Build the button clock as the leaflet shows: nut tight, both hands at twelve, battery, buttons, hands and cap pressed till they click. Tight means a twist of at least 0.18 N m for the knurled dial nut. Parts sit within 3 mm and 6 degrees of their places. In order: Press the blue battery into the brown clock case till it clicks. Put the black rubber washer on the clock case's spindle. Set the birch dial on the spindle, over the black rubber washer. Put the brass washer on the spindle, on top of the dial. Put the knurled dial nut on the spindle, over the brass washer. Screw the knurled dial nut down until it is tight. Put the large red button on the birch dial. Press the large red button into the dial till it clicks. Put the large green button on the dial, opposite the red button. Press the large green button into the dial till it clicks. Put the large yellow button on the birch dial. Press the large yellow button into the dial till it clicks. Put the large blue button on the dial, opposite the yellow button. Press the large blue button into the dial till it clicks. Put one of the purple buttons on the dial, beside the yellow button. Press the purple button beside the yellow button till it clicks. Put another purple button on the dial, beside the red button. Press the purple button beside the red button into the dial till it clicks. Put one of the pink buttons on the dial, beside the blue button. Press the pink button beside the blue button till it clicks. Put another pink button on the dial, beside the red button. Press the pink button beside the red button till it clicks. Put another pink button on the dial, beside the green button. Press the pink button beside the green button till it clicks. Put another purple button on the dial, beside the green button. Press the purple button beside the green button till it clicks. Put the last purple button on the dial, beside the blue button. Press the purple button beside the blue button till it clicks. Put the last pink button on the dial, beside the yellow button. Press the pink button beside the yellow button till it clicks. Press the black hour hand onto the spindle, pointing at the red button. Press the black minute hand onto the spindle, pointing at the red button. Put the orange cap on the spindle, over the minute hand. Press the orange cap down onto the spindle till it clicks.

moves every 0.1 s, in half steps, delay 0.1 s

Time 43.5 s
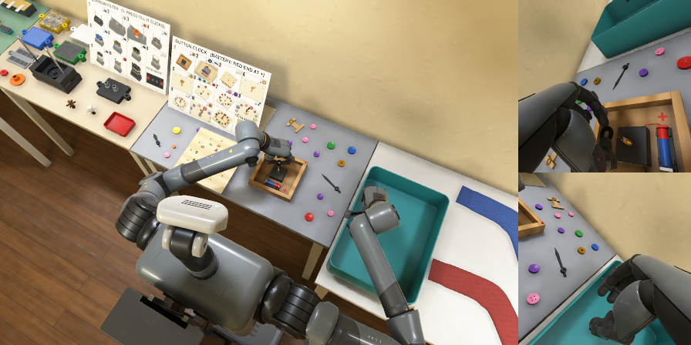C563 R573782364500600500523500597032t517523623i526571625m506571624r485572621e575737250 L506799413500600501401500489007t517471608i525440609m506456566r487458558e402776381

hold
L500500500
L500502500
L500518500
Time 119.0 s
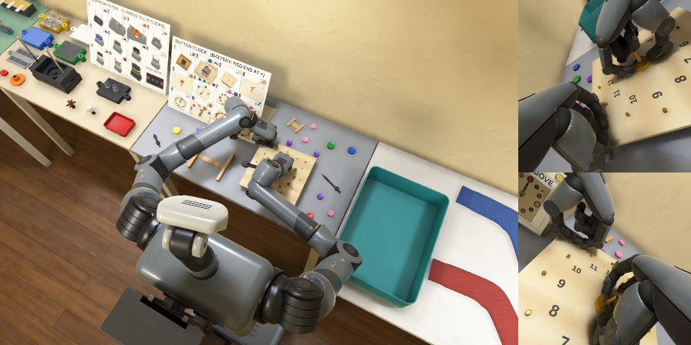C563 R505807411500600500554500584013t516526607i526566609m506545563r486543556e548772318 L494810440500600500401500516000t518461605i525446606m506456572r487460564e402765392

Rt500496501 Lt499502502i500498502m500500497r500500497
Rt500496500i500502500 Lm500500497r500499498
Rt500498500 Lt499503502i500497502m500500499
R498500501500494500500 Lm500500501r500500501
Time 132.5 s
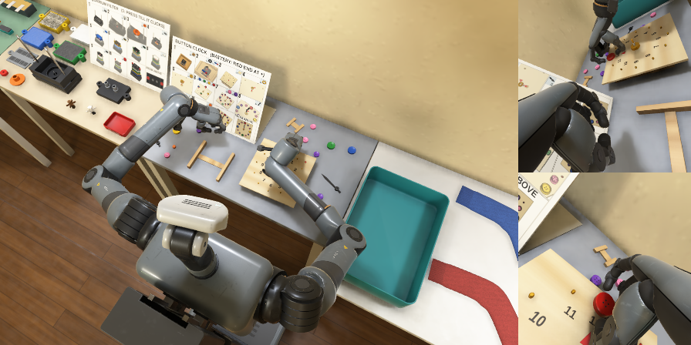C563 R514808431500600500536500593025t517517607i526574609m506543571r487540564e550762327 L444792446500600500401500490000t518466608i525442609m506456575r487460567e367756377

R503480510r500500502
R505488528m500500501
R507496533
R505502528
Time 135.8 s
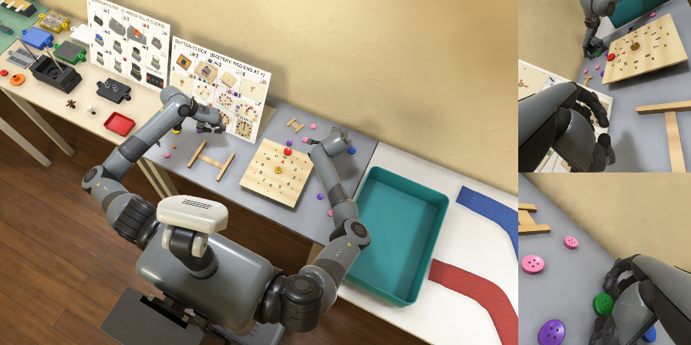C563 R557819443500600500536500593024t518519607i526574608m506544575r487540567e552757330 L444792446500600500401500490000t518466608i525442609m506456575r487460567e367756377

R500502500t500504500i500495500
R501500498
Ri500496500e508494500
Rt500502500i500496500
Ri500496500
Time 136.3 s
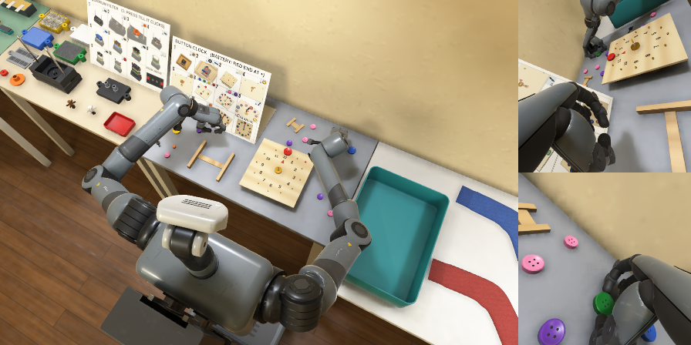C563 R557819443500600500536500593018t518523607i526569608m506544575r487540567e553756330 L444792446500600500401500490000t518466608i525442609m506456575r487460567e367756377

Rt500499500i500500501
Rt500500499i500499500m500500499r500500499
R500498500t500503499i500497498m500500497r500500497
hold
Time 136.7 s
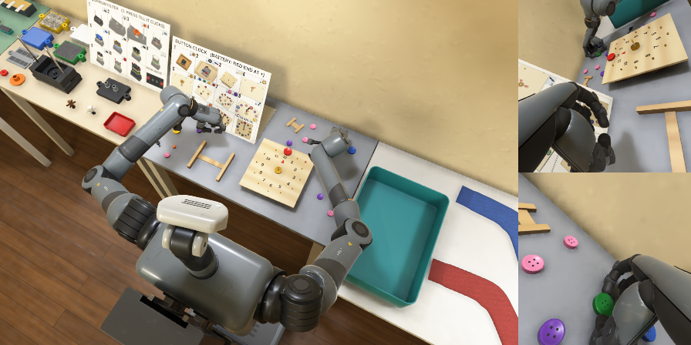C563 R557819443500600500536500593017t517522607i526568609m506544575r487540567e554756330 L444792446500600500401500490000t518466608i525442609m506456575r487460567e367756377

Rt500504500i500496499m500500497r500500497
Ri500496499m500500497r500500497
Rt501504499m500500497r500500497
Ri500495499m500500497r500500497
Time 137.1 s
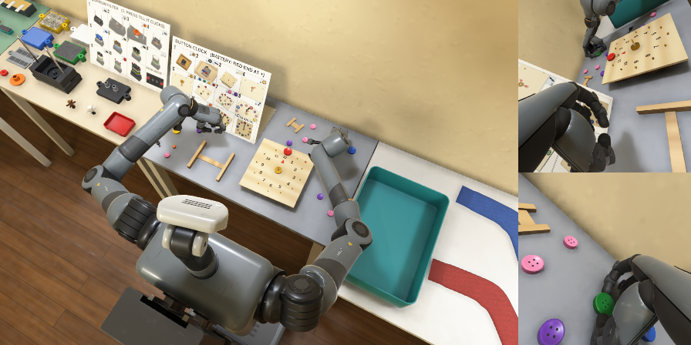C563 R557819443500600500536500593015t517524607i526567608m506544570r487540562e554756330 L444792446500600500401500490000t518466608i525442609m506456575r487460567e367756377

Rm500500497r500500497
hold
Rm500500497r500501498
hold
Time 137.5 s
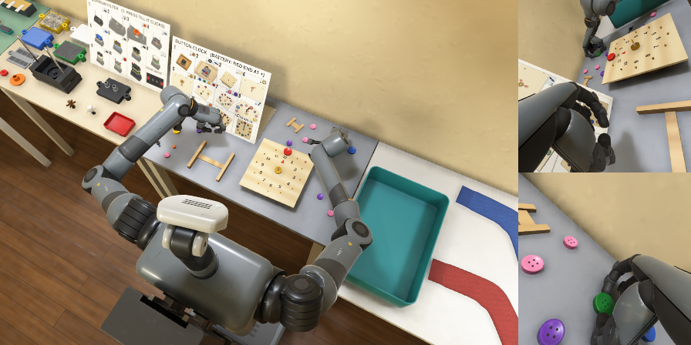C563 R557819443500600500536500593015t517525607i526567609m506544567r487540559e554756330 L444792446500600500401500490000t518466608i525442609m506456575r487460567e367756377

Rm500500497r500501498
hold
R500496500
R500476500m500501499r500502499
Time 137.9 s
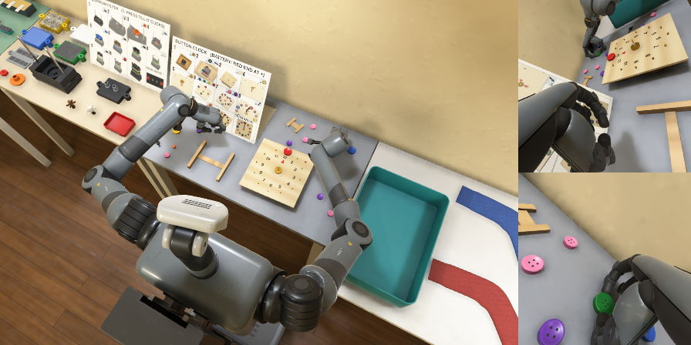C563 R557819443500600500536500593015t517525607i526567609m506544564r487541557e554756330 L444792446500600500401500490000t518466608i525442609m506456575r487460567e367756377

R498452499500498500500
R490424492500494500500
R477406483500492500500
R451418461498492501500
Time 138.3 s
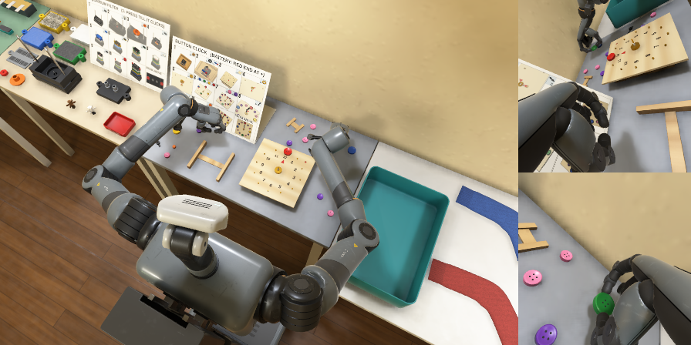C563 R555803441500600501533499594015t517525607i526567609m506545563r486543556e559752327 L444792446500600500401500490000t518466608i525442609m506456575r487460567e367756377

R424446439498490501500
R408476425498488501500e527512454
R402494420498490501500e520516458
R400502421498490501500
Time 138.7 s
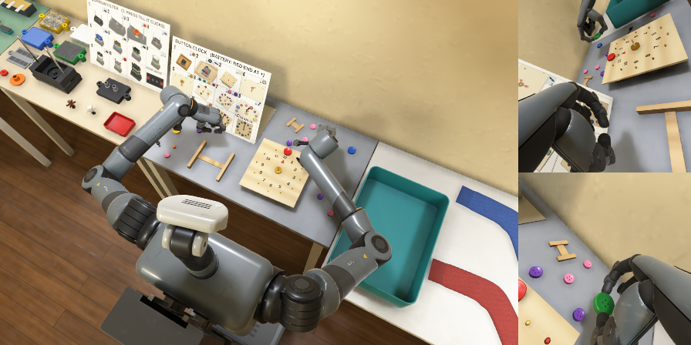C563 R537795426500600501526499597015t517525607i526567609m506545563r486543556e565754317 L444792446500600500401500490000t518466608i525442609m506456575r487460567e367756377

R398504419498490501500
R400504421496490501500
R400504419496490501500e496522478
R400502419498490501500e493520483
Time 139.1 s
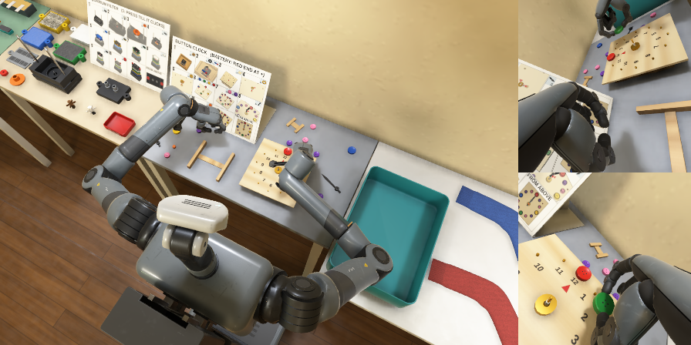C563 R518795411501600501519499598015t517525607i526567609m506545563r486543556e566759312 L444792446500600500401500490000t518466608i525442609m506456575r487460567e367756377

R402504420498490501500e487524489
R408516427499490502500e483528490
R419526437499490502500e481526492
R452538461498492501500
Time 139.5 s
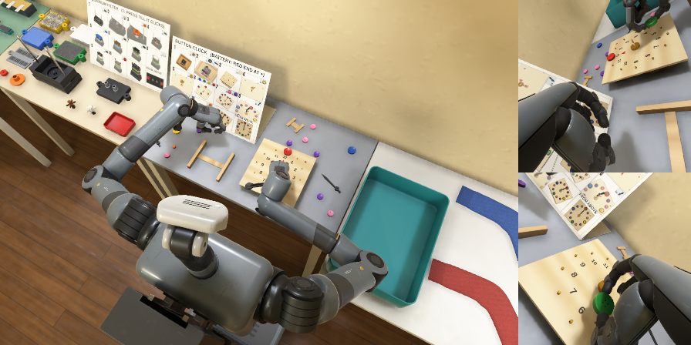C563 R497798393500600501512499599015t517525607i526567609m506545563r486543556e562766308 L444792446500600500401500490000t518466608i525442609m506456575r487460567e367756377

R481542484498494501500
R497528497
hold
R500502500
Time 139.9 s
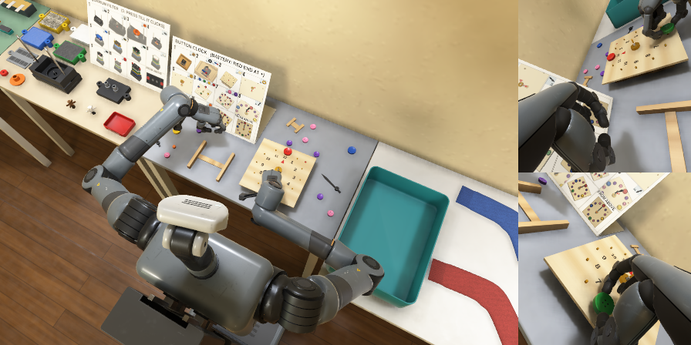C563 R494804391500600500509500600015t517525607i526567609m506545563r486543556e561767307 L445792446500600500401500490000t518466608i525442609m506456575r487460567e367756377

hold
hold
R504506499
R506514500
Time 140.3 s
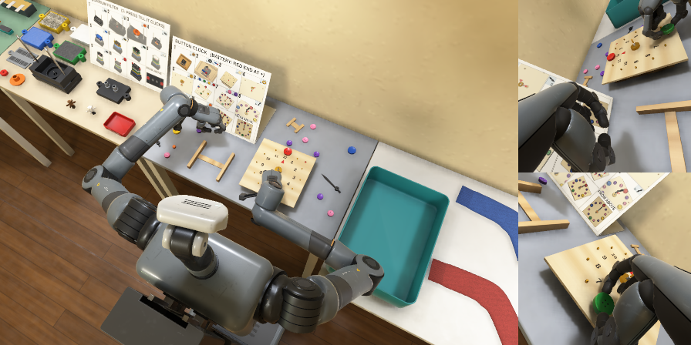C563 R495804391500600500509500600015t517525607i526567609m506545563r486543556e561768307 L444792446500600500401500490000t518466608i525442609m506456575r487460567e367756377

R504516501
R502514499
hold
hold
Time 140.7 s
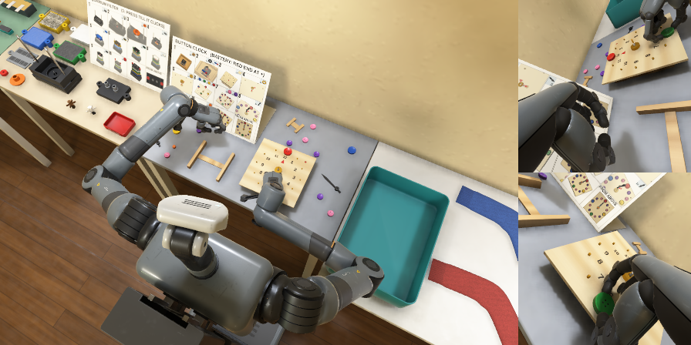C563 R495807391500600500509500600015t517525607i526567609m506545563r486543556e561768306 L444792446500600500401500490000t518466608i525442609m506456575r487460567e367756377

hold
Rt501501500i500497499
Rt500501500i500499500
Rt500499500i500501500
Rt500498500i500502500
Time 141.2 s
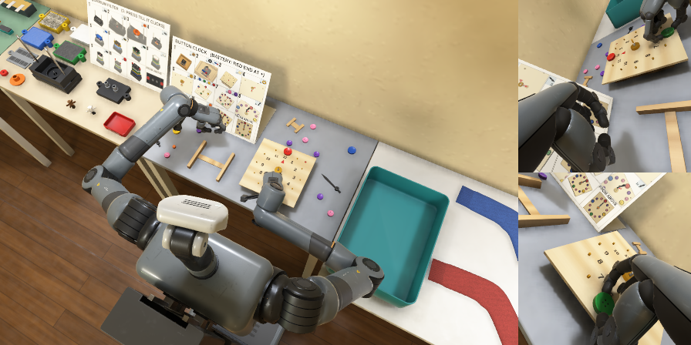C563 R495807391500600500509500600016t517525608i526568609m506545563r486543556e561768306 L444792446500600500401500490000t518466608i525442609m506456575r487460567e367756377

Rt500497500i500502500
Rt500497500i500503500
Rt500495500i501506500m500499504r500498504
Ri501506500m500498507r500499505
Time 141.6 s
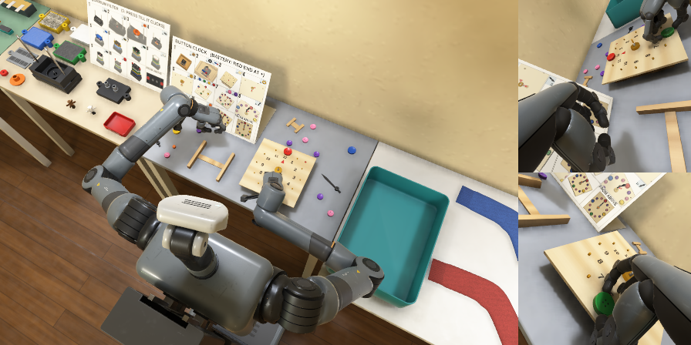C563 R495807391500600500509500600021t517521607i526571609m506545564r486543557e561768306 L444792446500600500401500490000t518466608i525442609m506456575r487460567e367756377

Rt500498500i500505500m500499508r500499505
Ri500503500m500500506r500499506
R500494500m500501505
R500484500r500499504
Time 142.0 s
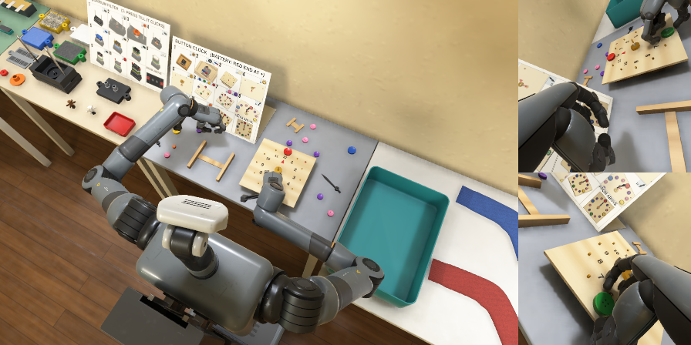C563 R495807391500600500509500600025t517518607i527576609m506544573r487541564e561768306 L444792446500600500401500490000t518466608i525442609m506456575r487460567e367756377

R500482492i500499500m500500502
R499488473i500498500
R500498467r500500501
R502504475
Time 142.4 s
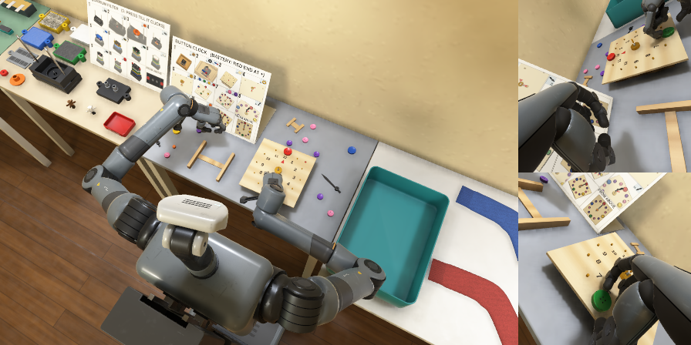C563 R495804388500600500509500600025t517519607i527575609m506544575r487541566e562768304 L444792446500600500401500490000t518466608i525442609m506456575r487460567e367756377

R500508485i500499500
R498512494
R499512498
hold
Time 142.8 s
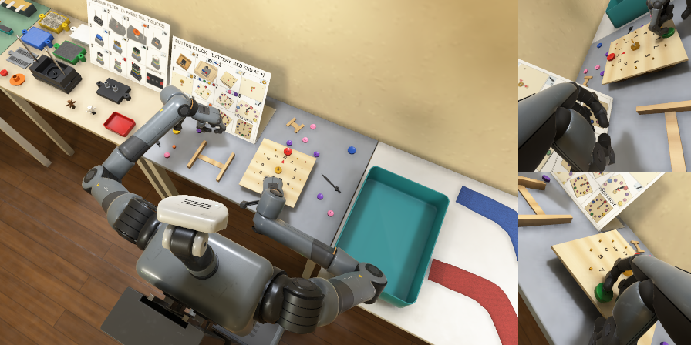C563 R495805386500600501509499600024t517519607i527574608m506544575r487541567e563768301 L444792446500600500401500490000t518466608i525442609m506456575r487460567e367756377

hold
R508484498e508488506 L480508509500498500500t499503500i500497500
R516454500498502499500i500499502e515478510 L456518522500496500500t500509501i501492500
R531414506500504500500i500500501e520468513 L429530535500494500500t500513500i501487500
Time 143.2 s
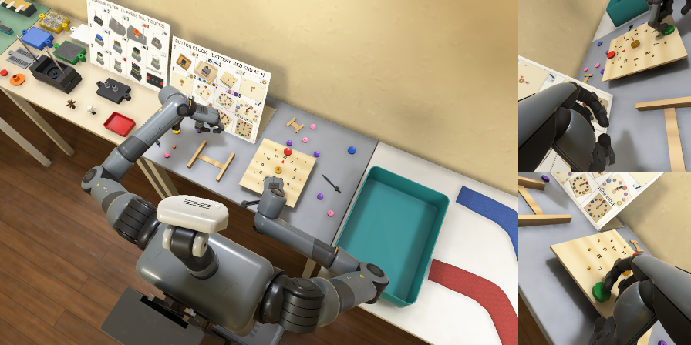C563 R497801386500600500510500599024t517519607i526574609m506544575r487541567e564766302 L440794448500600500401500488004t517469608i525439609m506456575r487460567e366756376

R544392509500504500500 L406538545500492500500t500512501i501487500
R571396512500506500500i500500499 L395544550500492500500t500509501
R599418513498506501500 L392544553500492500500t500504499
R620452516498506501500 L395546550501492502500t500502499
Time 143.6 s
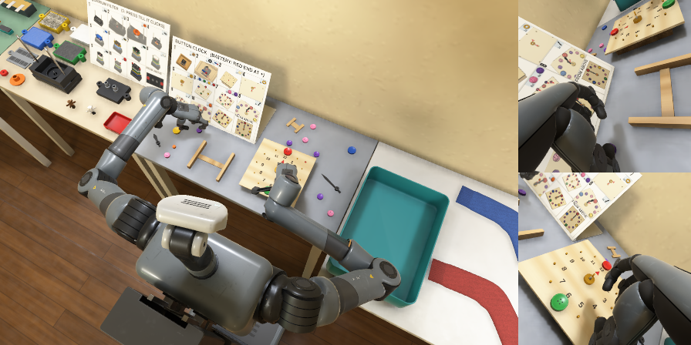C563 R509782387500600501513500599024t517519607i526574609m506544575r487541567e569760302 L421802457500600500401500483023t517481609i526426609m506456575r487460567e364755375

R631480517499506498500 L406546545502492501500
R637494518501508498500 L431540535502494501500
R637498518500508500500 L456532522501496502500
R637498518500506500500 L480518509
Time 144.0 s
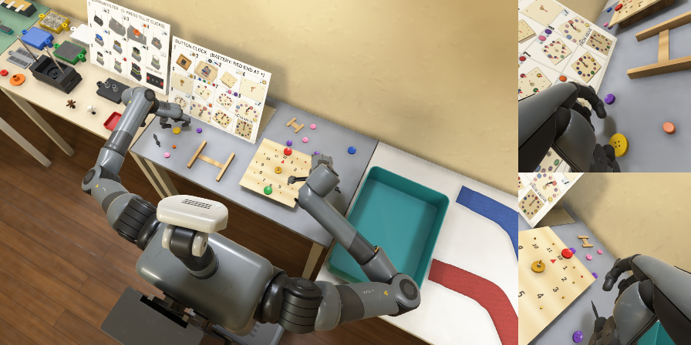C563 R541778392500600500519500598024t517519607i526574609m506544575r487541567e578749288 L402812466500600500402500478024t517481608i526426609m506456575r487460567e367756378

R637498516502506499500
R632502515502506499500
R624508515499506498500
R592518511499506498500
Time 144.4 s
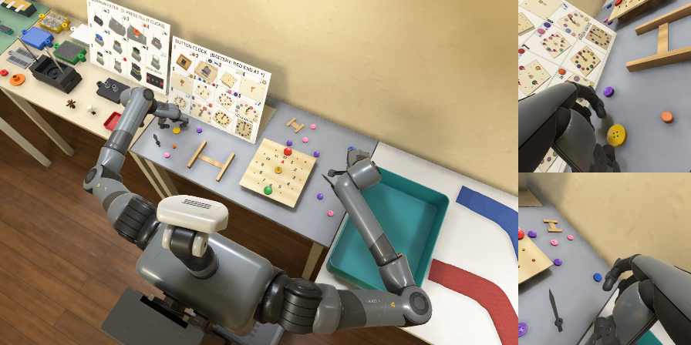C563 R566778395499600500522500598024t517519607i526574609m506544575r487541567e580745283 L401813467500600500402500478024t517481608i526426609m506456575r487460567e368756378

R555524506
R525520502
L500500500
hold
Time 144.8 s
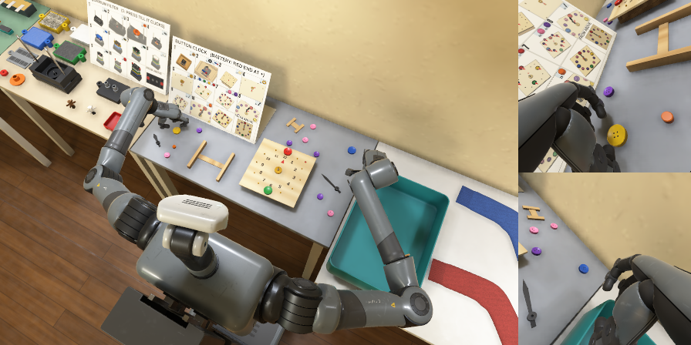C563 R577782396500600500524500597024t517519607i526574609m506544575r487541567e580745283 L401813467500600500402500478024t517481608i526426609m506456575r487460567e367756378

hold
L503516497
L504532493
L503536495
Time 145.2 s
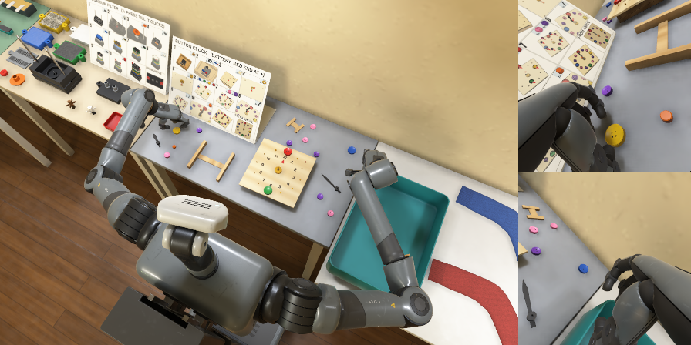C563 R577782396500600500524500597024t517519607i526574609m506544575r487541567e580745283 L402817466500600500402500478024t517481608i526426609m506456575r487460567e368757377

L499530498
L500518500
hold
Li500500501
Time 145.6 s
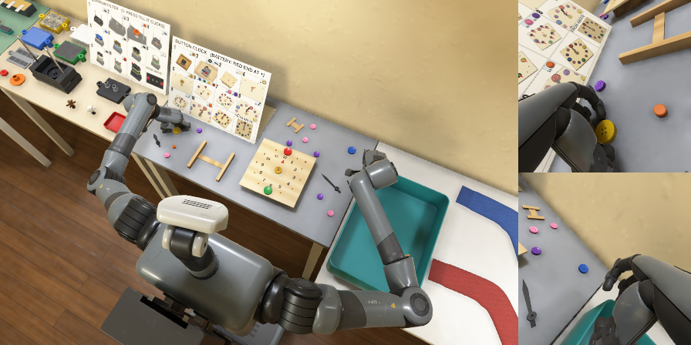C563 R577782396500600500524500597024t517519607i526574609m506544575r487541567e580745283 L402820466500600500402500478024t517481607i526426608m506456575r487460567e369759378

hold
Lt500498501i500502501
L500504500t500495501i500504501
L500502500
Lt500496500i500505500
Li500505500
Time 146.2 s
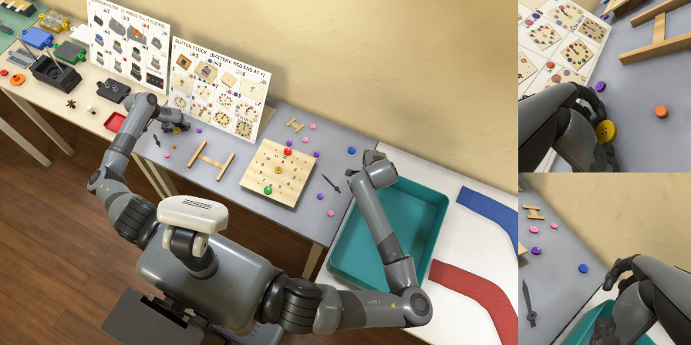C563 R577782396500600500524500597024t517519607i526574609m506544575r487541567e580745283 L402820466500600500402500478018t517478608i526430609m506456575r487460567e369759378

Lt500498500i500505500
Lt500502500i500501500
L498502499t500499499i500501499m500500498r500500499
Lt501497499i500503499m500500497r500500497
Li500503499
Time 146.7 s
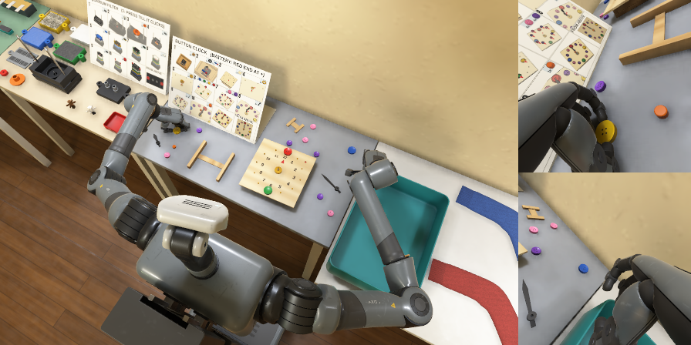C563 R577782396500600500524500597024t517519607i526574609m506544575r487541567e580745283 L402820466500600500402500478016t517478607i526433608m506456574r487460566e369759377

L500500500t501496499i500505499m500500497r500500497
Lm500500497r500500497
Lm500500497r500500497
R504500499 L500496500m500500497r500500497
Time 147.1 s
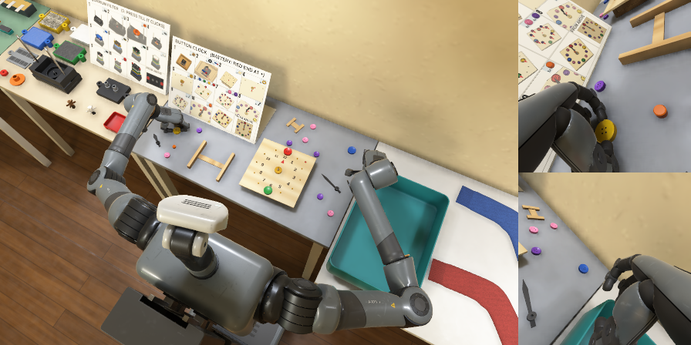C563 R577782396500600500524500597024t517519607i526574609m506544575r487541567e580745283 L402820466500600500402500478015t518476607i526433609m506456571r487460563e369758378

R520496489 L506476498500502500500
R541490477e507476473 L517450493500506500500t500497499m500500497r500499497
R566486462 L542426485500514500500
R582486451 L566416476500518500500i500506498m500500497r500499498
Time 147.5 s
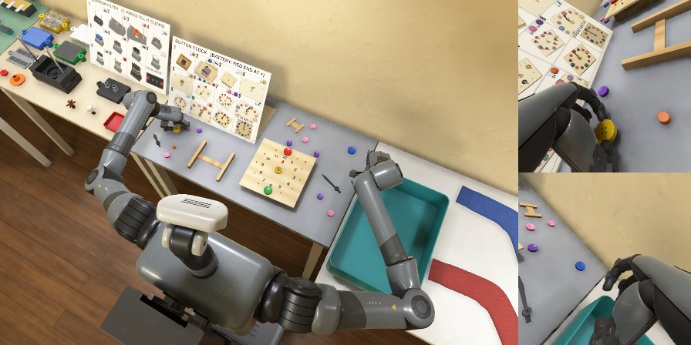C563 R581781394500600500524500597024t517519607i526574609m506544575r487541567e581742280 L404815465500600500402500480014t518475607i526433609m506456568r487459559e368757377

R570502459 L593438469500522500500
R545516476 L612470462500524500500m500499498r500499499
R522514490 L624490459498526499500
L626498459498526499500
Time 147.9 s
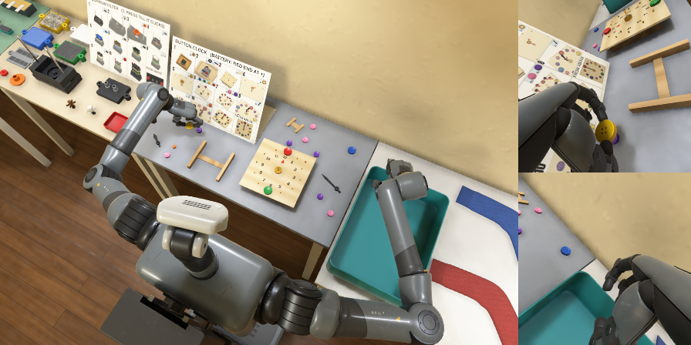C563 R596782386500600500524500597024t517519607i526574609m506544575r487541567e582738272 L426801458499600501400499499014t517475607i526433609m506456564r487458557e370757380

L624500459500524500500
L628498458500524500500
L626498459499524498500
L628500458499524498500
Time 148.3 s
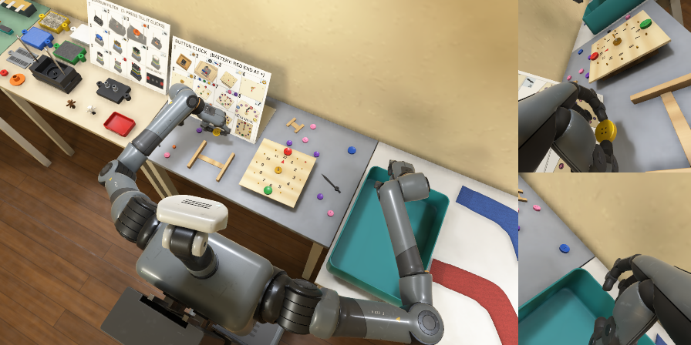C563 R597782386500600500524500597024t517519607i526574609m506544575r487541567e582738272 L454801449499600500402499517015t517475607i526433609m506455564r486458557e382760386

L625500457502524499500
L625498457502524499500
L623498457499524498500
L625500457499524498500
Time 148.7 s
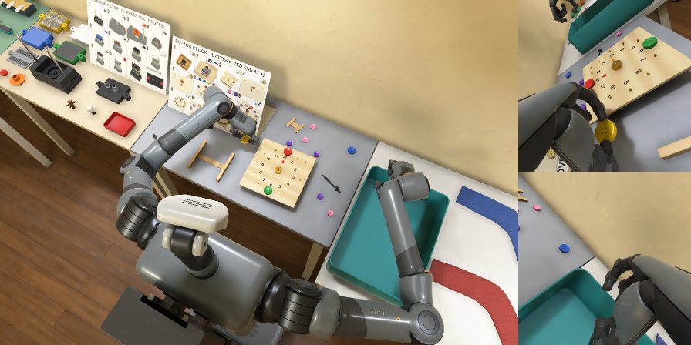C563 R597782386500600500524500597024t517519607i526574609m506544575r487541567e582738272 L481801440499600500406499535015t517475607i526433609m506455564r486458557e399762392

L620500446500524500500
L611500434502524499500
R499500498 L598498416501524498500
L586498403499524498500
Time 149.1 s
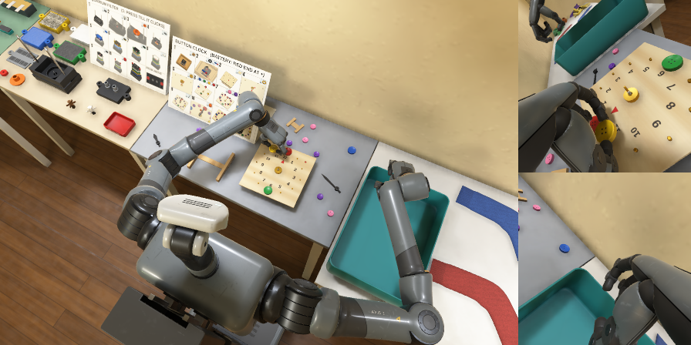C563 R597782386500600500524500597024t517519607i526574609m506544575r487541567e582738272 L504802429499600500413499550015t517475607i526433609m506455564r486458557e413762395

L574502398500524500500
L565508402500522500500
L547518426499518498500
L529526453499512498500
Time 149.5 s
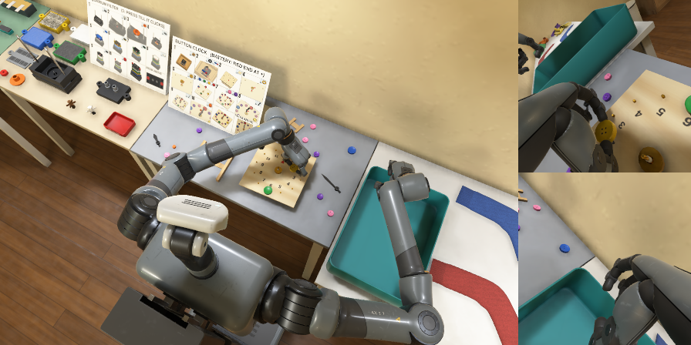C563 R597782386500600500524500597024t517519607i526574609m506544575r487541567e582738272 L521802408499600500424499564015t517475607i526433609m506455564r486458557e425764392

L511520480
hold
hold
hold
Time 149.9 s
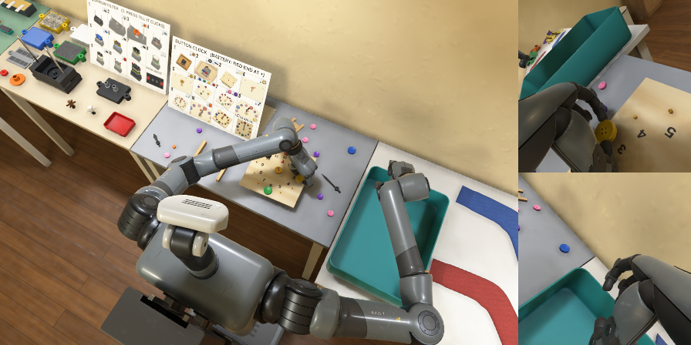C563 R597782386500600500524500597024t517519607i526574609m506544575r487541567e582738272 L525806402500600500427500568015t517475607i526433609m506455564r486458557e427766391

R500500500 L500508500
L502516501
L501516502
L500512500
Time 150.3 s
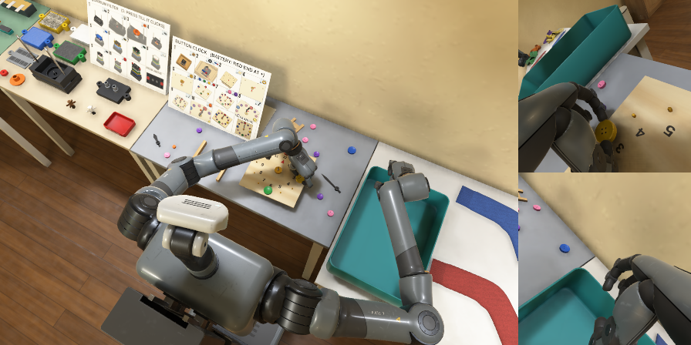C563 R597782386500600500524500597024t517519607i526574609m506544575r487541567e582738272 L525808402500600500427500568015t517475607i526433609m506455564r486458557e428766390

hold
L500502500
hold
hold
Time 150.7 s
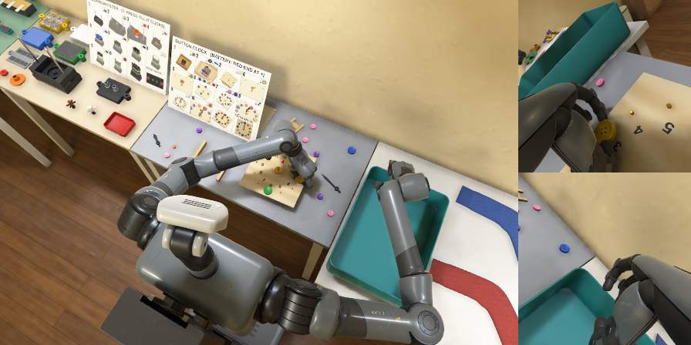C563 R597782386500600500524500597024t517519607i526574609m506544575r487541567e582738272 L525809402500600500427500568014t517475607i526433609m506455564r486458557e428767390

Lt501498500i500504499m500500499
Lt500499500i500502500m500500499
Lt500501500i500499500m500500501
Lt500501500i500499500m500500501
Lt500502500i500498500
